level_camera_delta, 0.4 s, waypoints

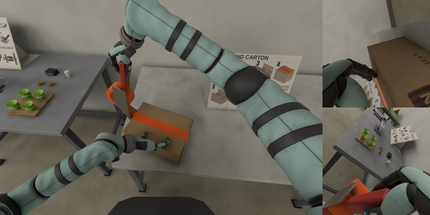R -127 281 395, 4 100 3, -91 3 41, 17, tips 10 24 104, 16 53 106, 5 54 105. L -22 507 265, 36 56 75, -92 7 39, 81, tips 11 6 103, 18 -85 105, 3 -90 105. Base. Head 0 45. Camera 620, 0 77 64, 100 0 0

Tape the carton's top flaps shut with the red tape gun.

R522487484506500512485t500529487i501477490m499487494 L498507502500500503485t506500500i508511502m499500500 B500500500
